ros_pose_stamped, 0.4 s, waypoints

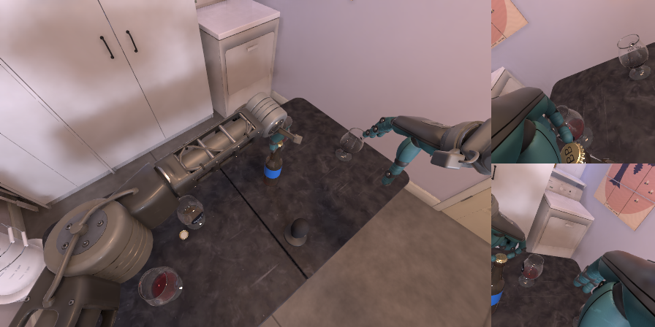R 405 -366 373, 14 8 -99, 96 -25 11, 96, tips 15 -12 123, 21 106 124, 4 106 125, -13 107 122. L 601 -231 232, 1 0 -100, -72 70 -1, 16, tips 15 -24 108, 17 -65 109, 6 -45 62, -10 -43 55. Base. Camera 229 -19 724, 55 -15 -82, -27 -96 0
right_pose: {position: {x: 0.4052, y: -0.3662, z: 0.3727}, orientation: {x: 0.786, y: 0.612, z: 0.081, w: 0.009}}
right_gripper: {position: 0.0960}
right_thumb: {thumb_x: 0.0149, thumb_y: -0.0119, thumb_z: 0.1231}
right_index: {index_x: 0.0211, index_y: 0.1056, index_z: 0.1242}
right_middle: {middle_x: 0.0039, middle_y: 0.1062, middle_z: 0.1253}
right_ring: {ring_x: -0.0126, ring_y: 0.1067, ring_z: 0.1216}
left_pose: {position: {x: 0.6015, y: -0.2312, z: 0.2324}, orientation: {x: -0.389, y: 0.921, z: -0.004, w: 0.002}}
left_gripper: {position: 0.0164}
left_thumb: {thumb_x: 0.0151, thumb_y: -0.0239, thumb_z: 0.1075}
left_index: {index_x: 0.0173, index_y: -0.0652, index_z: 0.1089}
left_middle: {middle_x: 0.0062, middle_y: -0.0454, middle_z: 0.0624}
left_ring: {ring_x: -0.0099, ring_y: -0.0434, ring_z: 0.0553}
base: {forward: 0.0000, left: 0.0000, turn_left: 0.000}

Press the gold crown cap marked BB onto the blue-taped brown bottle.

right_pose: {position: {x: 0.4047, y: -0.3662, z: 0.3726}, orientation: {x: 0.786, y: 0.612, z: 0.081, w: 0.009}}
left_pose: {position: {x: 0.6005, y: -0.2309, z: 0.2324}, orientation: {x: -0.389, y: 0.921, z: -0.004, w: 0.002}}
left_gripper: {position: 0.0009}
left_thumb: {thumb_x: 0.0150, thumb_y: -0.0297, thumb_z: 0.1038}
left_index: {index_x: 0.0195, index_y: -0.0524, index_z: 0.1029}
left_middle: {middle_x: 0.0062, middle_y: -0.0454, middle_z: 0.0623}
left_ring: {ring_x: -0.0099, ring_y: -0.0434, ring_z: 0.0552}
base: {forward: -0.0001, left: 0.0000, turn_left: 0.000}
